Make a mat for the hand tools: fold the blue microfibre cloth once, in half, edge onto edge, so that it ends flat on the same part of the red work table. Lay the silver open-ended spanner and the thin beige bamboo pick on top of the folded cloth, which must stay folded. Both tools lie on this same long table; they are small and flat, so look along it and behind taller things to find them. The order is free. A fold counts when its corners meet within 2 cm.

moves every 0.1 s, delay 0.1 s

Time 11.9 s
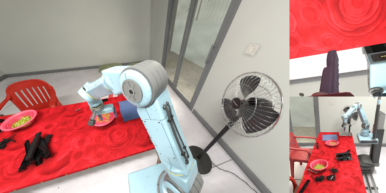C539 R439620337500600501596500527072e502534299

hold
R504501502
R512503504500500500497
R523505508
R533508511
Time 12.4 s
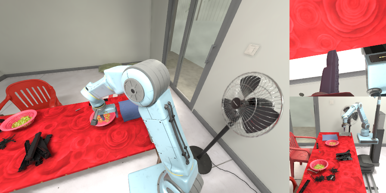C539 R442620338500600501596500527069e503533299

R540510514500501500500
R544511516500501500496
R545511516
R546511516500501500500
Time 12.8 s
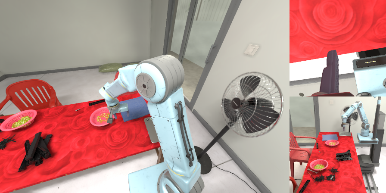C539 R460625345500600501596500526065e511530299

R545511515
R541510514499501499497
R534508512
R524506509
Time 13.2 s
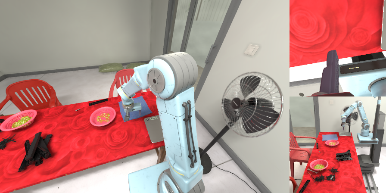C539 R480630352500600500597500525062e519529301

R514504505
hold
hold
hold
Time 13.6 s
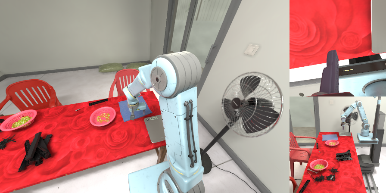C539 R484631353500600500597500525062e520529302

hold
R504503506500503501497
R509508513501506501493
R515514522501509501500
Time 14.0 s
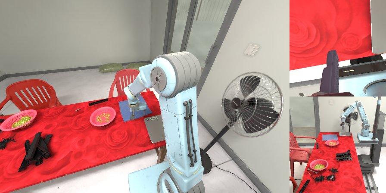C539 R486633356499600500598501520055e520530304

R520518528500512502494
R523520534500515502500
R526522536500516502494
R526523537500516502500
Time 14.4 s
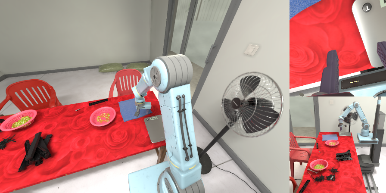C539 R494640368497600500600503503047e521533312

R526523537501517502494
R525522536501516502500
R525522535501516502495
R523523533500515502500
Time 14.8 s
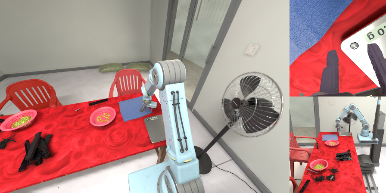C539 R507652386494600502597507475033e524544329

R519524529500512502500
R515526522501508501500
R510525513501505501500
R506522507
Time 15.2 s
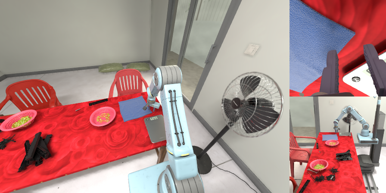C539 R513661396492600503592509463033e526551337

R503518504
R501510502
hold
hold
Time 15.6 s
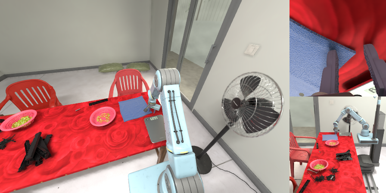C539 R514667397491600504592509462033e527556342

R500500500
hold
R500502500
R501505499500500499500
R501506499
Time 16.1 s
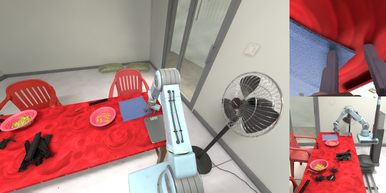C539 R514668397492600504592509462033e527556342

R500506500
R500500500
hold
hold
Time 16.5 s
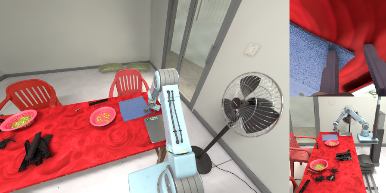C539 R515669397493600504592508462033e526556343

hold
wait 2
R500501500500500500496
R500502500500500500489
hold
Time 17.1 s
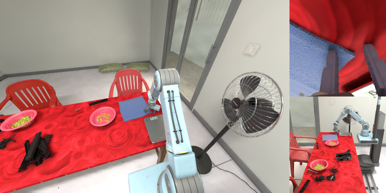C539 R515669397492600504592509462031e526556343

R500501500500500500493
hold
hold
hold
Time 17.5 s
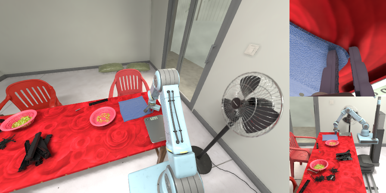C539 R515669397492600504592509462015e526556343

R500502500499500500494
hold
R500501500500500500500
hold
R500502500500500500492
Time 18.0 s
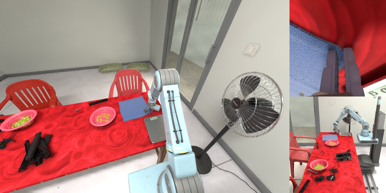C539 R515669397492600503592509462008e527557343

hold
hold
hold
hold
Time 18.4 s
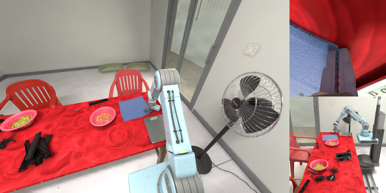C539 R515669397492600504592509462003e527557343

hold
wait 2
R494496500499498498500
R487490499498497495500
R480486499498496493500
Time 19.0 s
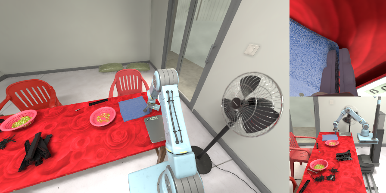C539 R513668397494600502593506463003e525556343

R478485499497494491500
R475485500497492490500
R474488500497491490500
R475492500497491489500
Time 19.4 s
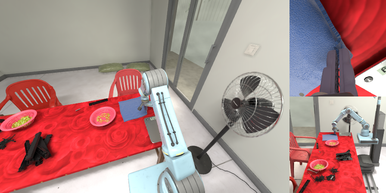C539 R503661397508600499596492472002e513556339

R476495500498490489500
R476495500498489489500
R476495501498489490500
R475498501499489490500
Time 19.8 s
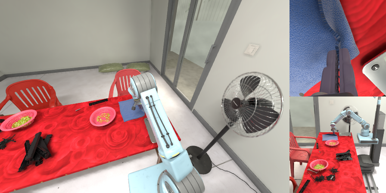C539 R492658397524597498596476488002e501559336

R475498501499489490500
R475500500500488492500
R475501501500487493500
R475501500500487493500
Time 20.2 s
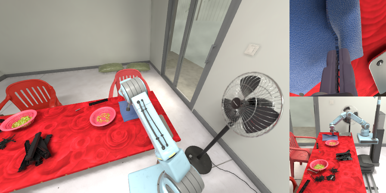C539 R481658397537593503593463505002e490564334

R475501500501487493500
R475502498501487493500
R475503496501487494500
R476503492501488496500
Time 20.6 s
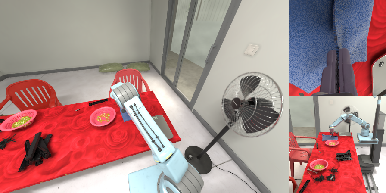C539 R470658396545588512586453522002e481569331

R477503489501488497500
R479503487501488497500
R481504486502488496500
R485503486502489497500
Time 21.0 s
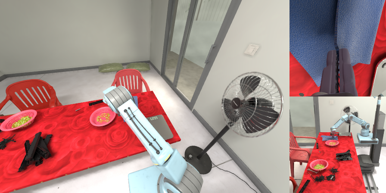C539 R460660391547586522578448536002e474570326

R487503485501490498500
R489503486501489498500
R491504486502489497500
R495503486502489497500
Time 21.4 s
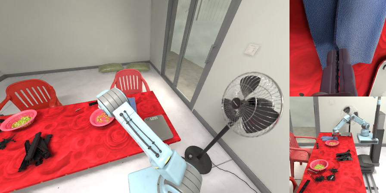C539 R454661385546583532569444547002e470569319

R497503487501489498500
R499502488501489498500
R499503488502490498500
R501503489502489498500
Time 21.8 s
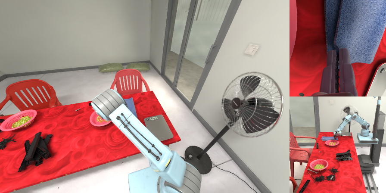C539 R453662380543581541558441556002e468566313

R502503490501489499500
R504503491501489499500
R506503492501489499500
R507503493501489499500
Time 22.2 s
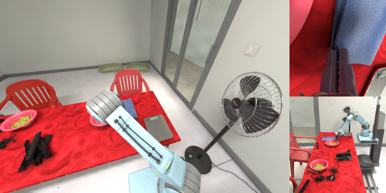C539 R454664375537579549547438563002e467563308

R508503493501490499500
R510503495502490499500
R511504496501490499500
R510503497501492499500
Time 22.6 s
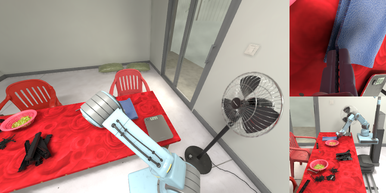C539 R458665373529577556535436569002e466561302

R508502498501494500500
R505501498501496500500
hold
hold
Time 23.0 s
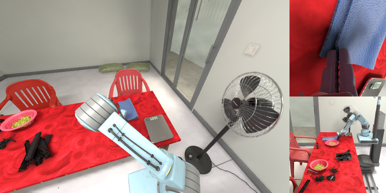C539 R461666372525576560529435571002e465561298

hold
R500501500499500500512
hold
hold
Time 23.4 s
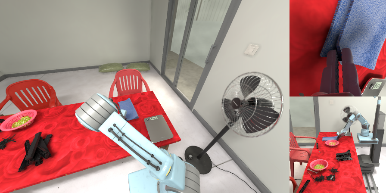C539 R461667372525577559530436571010e465560299

hold
R499499499
R497498494
R494496488
R494493488497503502500
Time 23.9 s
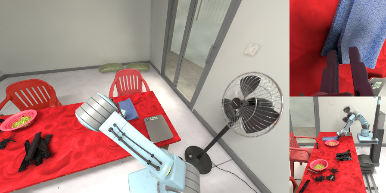C539 R461666371525577559529436571015e465560298

R496489490494506503504
R497486492491508505500
R495483492489509506506
R496481493488511507500
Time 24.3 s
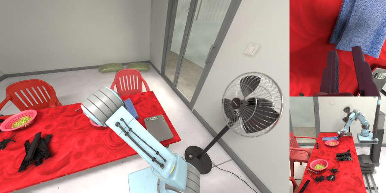C539 R459662366525582551538443573019e472554301

R497481492488512507506
R499482493490513508500
R501485495493514508506
R503487496494514507500
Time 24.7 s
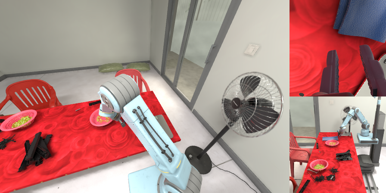C539 R457653363523592532556461573028e484547307

R505488496494515507507
R505489496495515507500
R504488497495516508506
R504488497495516508500
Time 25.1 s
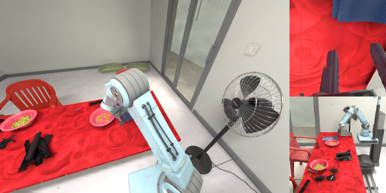C539 R459648361518596519575474561040e492543309

R505488497495515507507
R504488496495515507500
R504488497495515507506
R504488497495515507500
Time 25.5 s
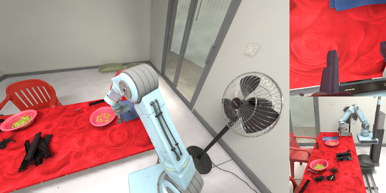C539 R461643359510599508590487542053e498540309

R503489497495514506500
R503492498497510505500
R502495499498507504500
R501497499
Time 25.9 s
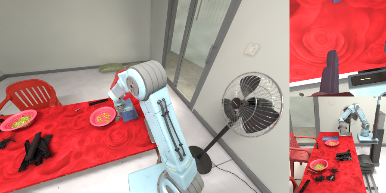C539 R463638358501600501597499523058e504537309

R500499499499501500503
hold
hold
hold
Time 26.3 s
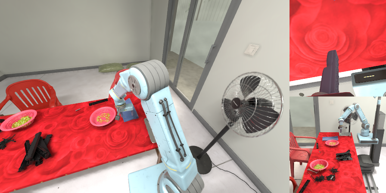C539 R463637358500600499598500521061e505537309

hold
B500501500
B500504500
B500509500
B500515500
B500520500
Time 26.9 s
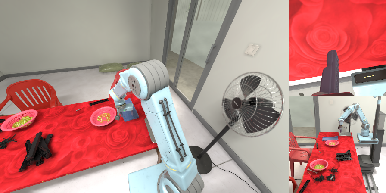C539 R463637358500600499598500521061e503537309

B500524500
B500528500
B500533500
B500538499
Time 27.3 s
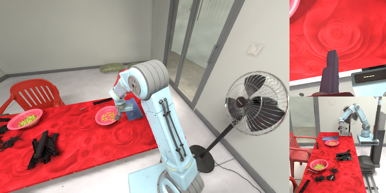C539 R463637358500600499598500521061e504537309

B500542499
B500545500
B500549500
B500552500
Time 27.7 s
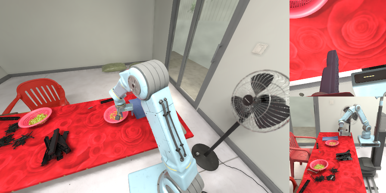C539 R463637358500600499598500521061e502537308

B500556499
R499500500 B500558499
B500561500
B499564500
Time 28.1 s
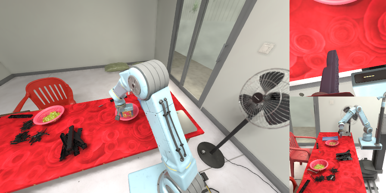C539 R463637358500600499598500521061e504537309

B499567500
B500568499
B500570499
B500571499
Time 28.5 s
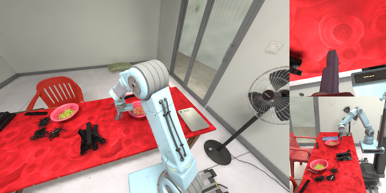C539 R463637358500600499598500521061e504537309

B500572500
B499572500
B499570500
B500571499
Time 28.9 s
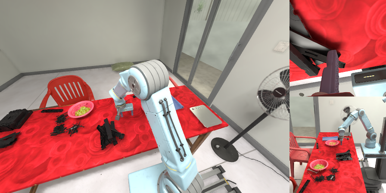C539 R463637358500600499598500521061e505537309

B500571499
B499571499
B499570500
B500566500
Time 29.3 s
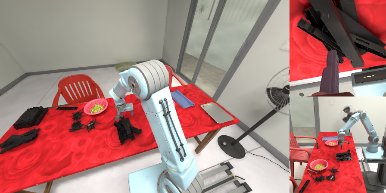C539 R463637358500600499598500521061e501537308

B500565500
B499564499
B499562499
B500559500
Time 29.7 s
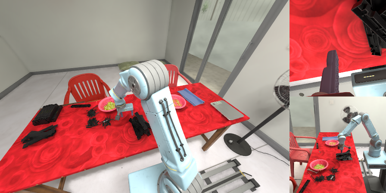C539 R463637358500600499598500521061e501537308

B500555500
B499551500
B499548499
B500544499
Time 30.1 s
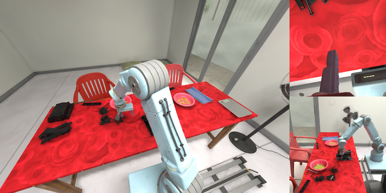C539 R463637358500600499598500521061e505537309

B500540500
B500536500
B500532500
B499528500
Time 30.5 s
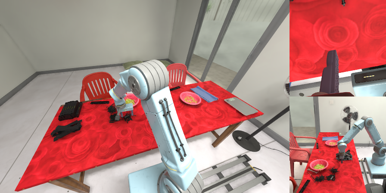C539 R463637358500600499598500521061e504537309

B499523500
B500519500
B500514500
B500509500
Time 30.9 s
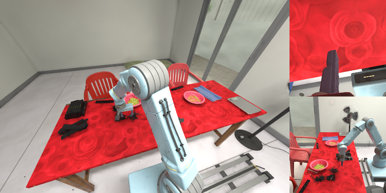C539 R463637358500600499598500521061e505537309

hold
hold
hold
hold
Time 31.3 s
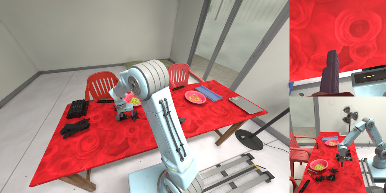C539 R463637358500600499598500521061e504537309

hold
R497501508500500500497
R493503517500501500491
R489506529
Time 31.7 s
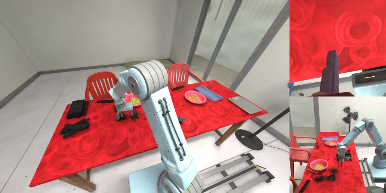C539 R462637360500600499598500521056e504537310

R485507538500502500494
R483508544
R481508546501502500494
R481508546501502501500
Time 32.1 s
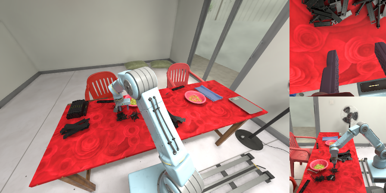C539 R455640377501600499598500518044e498546320

R481509547500502501494
R482509546500503500500
R482508545501502500494
R485507538501502500500
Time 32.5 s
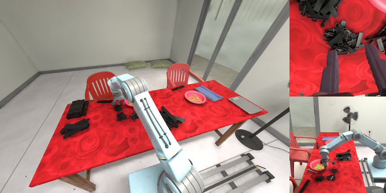C539 R446644400500600499599500514029e490568337

R488506531
R488505529
R490508527500501501495
R493514524500502501500
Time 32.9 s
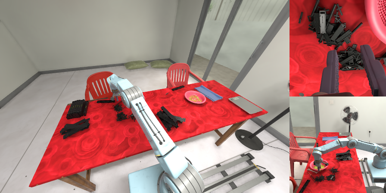C539 R441647413500600499599500512024e485587346

R497520518
R500526511
R502525506
R504517504
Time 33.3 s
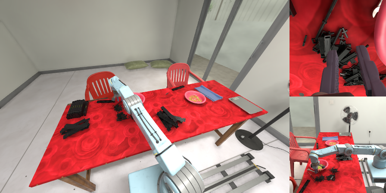C539 R440657418500600499599500511024e484602350

R506509504
R506503505
R508501504
R512500503
